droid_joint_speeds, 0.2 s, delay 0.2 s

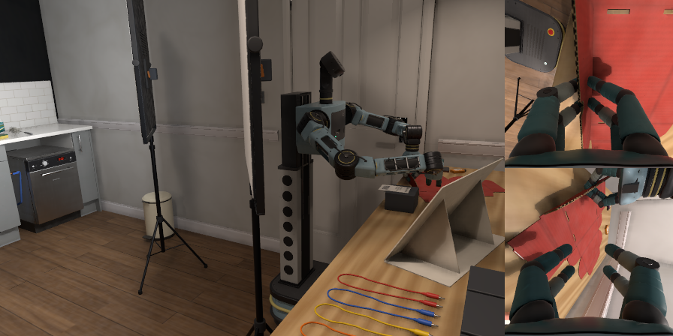R joints 55 33 -49 69 116 -74 -75, 563 -69 937, -3 90 -44, -1 44 90, 44, tips 19 -30 131, 19 30 131, -19 30 131, -19 -30 131. L joints 67 38 -75 108 -107 95 89, 436 114 857, 0 0 -100, 93 38 0, 0, tips 19 4 130, 19 -9 131, -19 -8 131, -19 4 130. Torso joints 656. Base. Camera 742 -1769 1392, -52 82 -25, 85 53 -4

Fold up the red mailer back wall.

[0.00, 0.00, 0.00, 0.00, 0.00, 0.00, 0.00, 0.60, 0.000, 0.000, 0.000, 0.000, 0.000, 0.000, 0.000, 0.000, 0.000, 0.000, 0.000, 0.000, -0.01, 0.05, -0.01, 0.11, 0.01, 0.01, -0.05, 1.00, 0.000, 0.000, 0.000, 0.000, 0.000, 0.000, 0.000, 0.000, 0.000, 0.000, 0.000, 0.000, 0.000, 0.000, 0.000, 0.00]
